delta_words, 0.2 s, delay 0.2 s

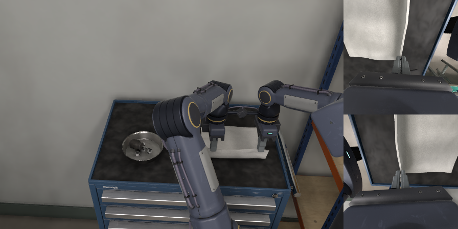R 317 824 819, 0 100 -8, -1 8 100, 2. L 150 824 820, 0 100 -7, 1 -7 -100, 3. Camera 891, 0 64 77, 100 -1 0

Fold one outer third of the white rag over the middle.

R left 3 down 5 away 48 tipnear 4 close 2 L left 3 down 5 away 49 tipnear 4 close 3
